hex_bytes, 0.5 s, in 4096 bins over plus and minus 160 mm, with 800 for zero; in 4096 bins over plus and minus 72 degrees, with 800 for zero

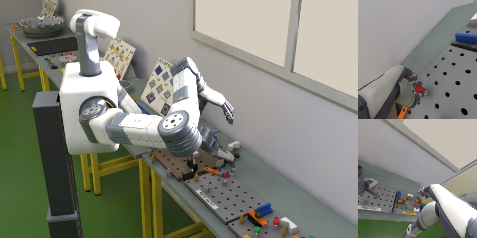R 115 672 1345, 0 100 0, 99 0 16, 96, tips 15 -12 123, 21 106 124, 4 106 125, -13 107 122, -28 104 102. L 198 1064 1590, 0 100 0, -96 0 -27, 15, tips 15 -31 124, 23 -61 125, 6 -61 125, -10 -43 56, -22 -42 51. Base. Camera 1126, 0 44 90, 100 1 0

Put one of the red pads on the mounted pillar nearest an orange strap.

80080080080080080000080080080080080080080080080080080080080080080080B80F88E801816800FE9800800800800800800800800800800800800800800800800800800
